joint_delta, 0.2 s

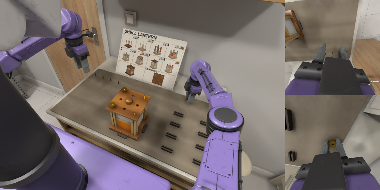R joints 93 11 74 35 -45 -100 -67, 680 -176 26, 1 0 -100, 87 49 1, 26. L joints 108 69 95 103 -22 -143 -104, 461 345 217, 0 0 -100, 28 96 0, 44. Torso joints 724. Base. Camera 39 -136 626, 65 26 -71, 40 -92 3

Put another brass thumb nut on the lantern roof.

R509502500504507490506475 L500500500501500500500500 B500500500
